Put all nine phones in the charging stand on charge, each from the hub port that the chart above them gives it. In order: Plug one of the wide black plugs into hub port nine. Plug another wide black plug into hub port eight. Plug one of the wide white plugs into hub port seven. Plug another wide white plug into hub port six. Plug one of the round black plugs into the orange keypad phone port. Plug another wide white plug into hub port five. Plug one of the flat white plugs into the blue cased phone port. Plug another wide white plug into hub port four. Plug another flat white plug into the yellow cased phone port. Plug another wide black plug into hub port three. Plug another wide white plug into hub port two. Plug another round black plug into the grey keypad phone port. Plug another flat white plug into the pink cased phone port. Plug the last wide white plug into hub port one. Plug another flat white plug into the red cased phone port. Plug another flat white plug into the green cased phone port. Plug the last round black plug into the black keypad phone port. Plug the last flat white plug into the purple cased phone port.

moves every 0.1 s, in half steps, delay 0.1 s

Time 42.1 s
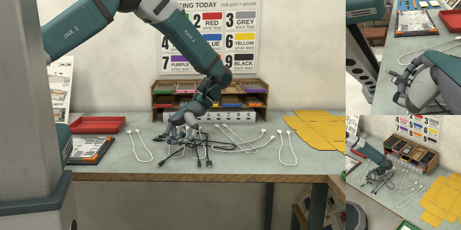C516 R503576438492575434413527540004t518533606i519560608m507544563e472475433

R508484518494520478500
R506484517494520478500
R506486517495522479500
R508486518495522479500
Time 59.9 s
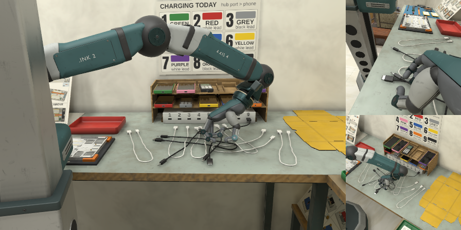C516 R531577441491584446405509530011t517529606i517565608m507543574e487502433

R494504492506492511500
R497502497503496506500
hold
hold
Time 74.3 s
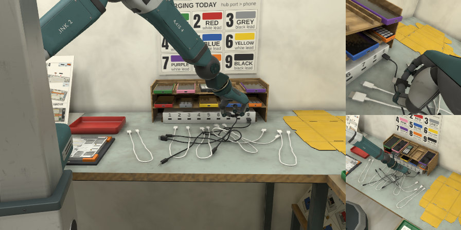C516 R552574493496593537600502506005t518533606i519560608m507545563e466470435

R529528536525516496500t501514492i503486491
R534536543524514498500t501516491i503484490
R530536544517508499500t501518490i502483488
R517530541508502500500t501519489i502482487
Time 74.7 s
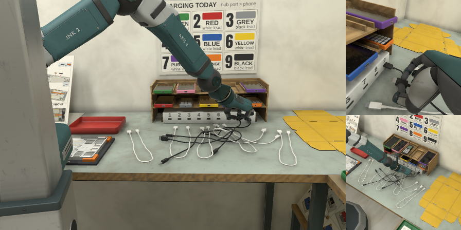C516 R559580502504585552600500493004t518533606i520559608m507545563e471478440

R505518527504498498500
R502508510t501517491i502484489
Rt501513493i502487492m500501499
Rt501508496i501491495m500501498
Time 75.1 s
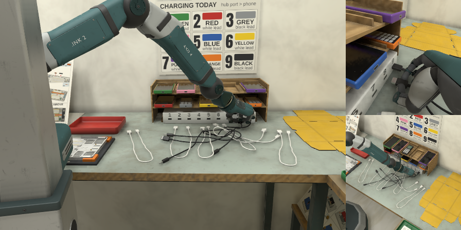C516 R561584508505583556600500492004t518533606i519559608m507545563e474484443

R500500500500500500500m500500499
hold
Rm500499501
hold
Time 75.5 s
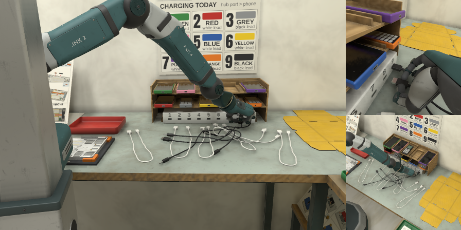C516 R561584508505583556600500492005t518533606i520559608m507546561e474484443

hold
hold
hold
hold
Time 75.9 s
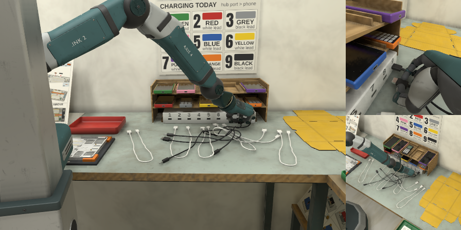C516 R561584508505583556600500492004t518533607i519559608m507545562e474484443

hold
R500500506500496497500
R500498514497494494500
R501498517497494494500
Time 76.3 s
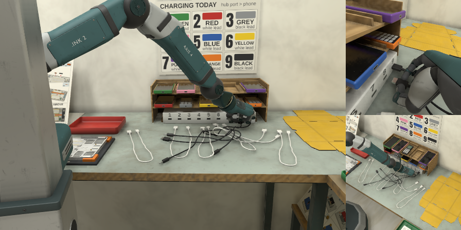C516 R561584508505583556600499492004t518533607i519559608m507545562e474485443

R502500516498494496500
R502500513
R502500513501498499500t501510495
R499502513t501512493i501489493
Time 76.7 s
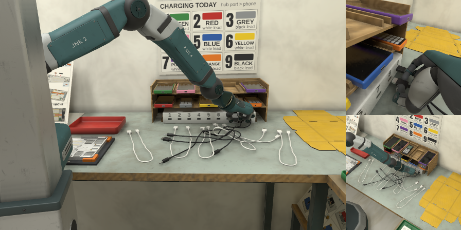C516 R562584511505584554600496497005t518533607i519559608m507545562e474486444

R498502511500498500500t502514492i502487492
R498502511t502516491i503485491
R499502510t502518490i504484490
Rt502520488i503482488
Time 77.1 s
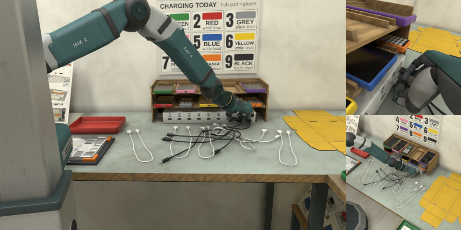C516 R562584513505583555600495497005t519533607i519559608m507545562e474487445

R499502507
hold
hold
hold
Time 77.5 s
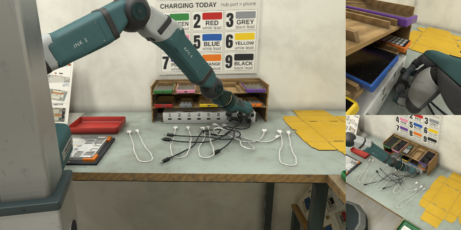C516 R562584513505583555600495498004t518533607i519559608m507545562e474487445

R500502508500498500500
R500502511
R500502514
R499502516500498500500
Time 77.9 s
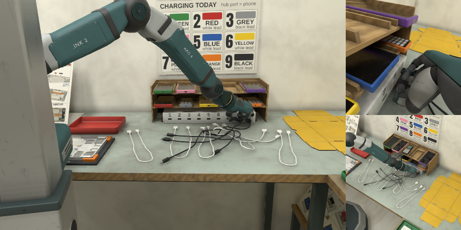C516 R562584514505583555600495498004t518533607i519559608m507545562e474487445

R499502516
R499502516
hold
hold
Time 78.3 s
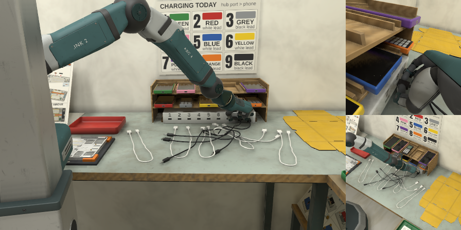C516 R562584515505583555600495498004t517533606i519559608m507545562e474487446

R499504504
R499504501
hold
hold
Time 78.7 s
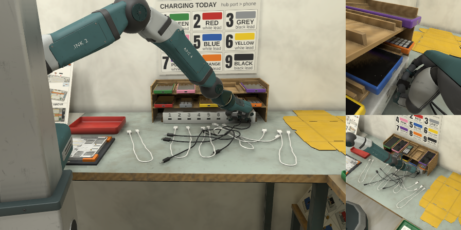C516 R562584515505583555600495499004t517533607i519559608m507545562e474487446

R499500501500500500500
hold
hold
hold
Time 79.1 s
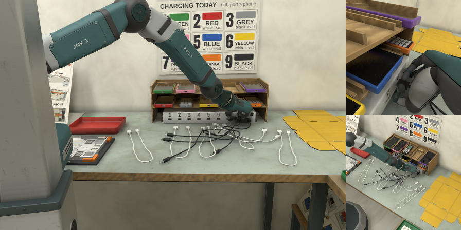C516 R562584515505583555600495499004t518533607i519559608m507545562e474487446

R500500500
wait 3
Rt503514492i502487492
Rt501504498i501496498
Rt500499500i500501500
Rt500496500i500504500
Rt499495500i499505500
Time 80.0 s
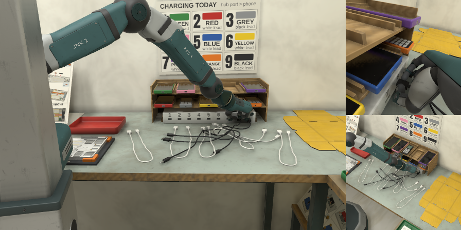C516 R562584515505583555600495499005t518533607i519559608m507545562e474487446

hold
Rt499499500m500499503
Ri499502500
R500498500t500501500
